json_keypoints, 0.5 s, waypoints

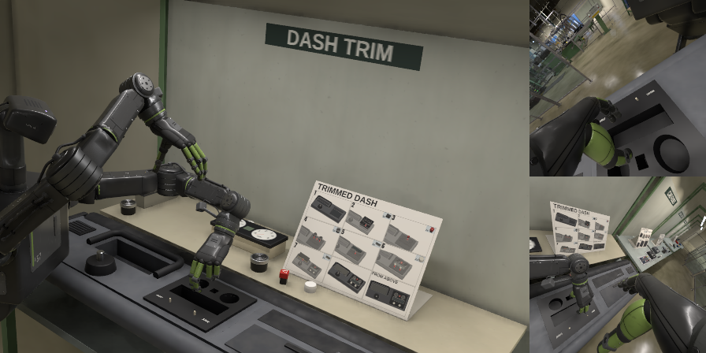R 421 70 385, 0 0 -100, 100 0 0, 96, tips 15 -12 123, 21 106 124, 4 106 125, -13 107 122, -28 104 102. L 490 119 60, 0 0 -100, 39 92 0, 58, tips 15 -11 124, 24 -84 125, 6 -83 125, -10 -40 66, -22 -39 60. Base. Camera 782 -1330 887, -10 94 -33, 99 13 8
{"right": {"points": [420.9, 70.3, 504.7, 362.8, 70.2, 384.8, 478.8, 70.1, 384.7], "thumb": [14.9, -11.9, 123.1], "index": [21.1, 105.6, 124.2], "middle": [3.9, 106.2, 125.3], "ring": [-12.6, 106.7, 121.6], "little": [-28.2, 104.3, 102.2]}, "left": {"points": [490.6, 119.3, 179.8, 505.3, 155.2, 59.8, 475.0, 83.5, 59.9], "thumb": [15.2, -10.8, 124.3], "index": [23.5, -83.9, 125.3], "middle": [6.3, -83.4, 125.0], "ring": [-10.1, -40.3, 66.4], "little": [-21.5, -38.9, 59.9]}, "base": [0.0, 0.0, 0.000]}

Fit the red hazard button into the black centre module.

{"right": {"points": [421.3, 70.8, 504.5, 363.2, 70.7, 384.6, 479.2, 70.7, 384.5]}, "left": {"points": [550.4, 178.2, 186.4, 544.1, 214.4, 66.4, 556.6, 142.2, 66.3], "thumb": [14.8, -12.9, 124.3], "index": [23.5, -80.7, 125.3], "middle": [6.3, -81.2, 125.2], "ring": [-10.1, -40.3, 66.5], "little": [-20.9, -39.0, 59.3]}, "base": [0.0, -0.1, 0.000]}
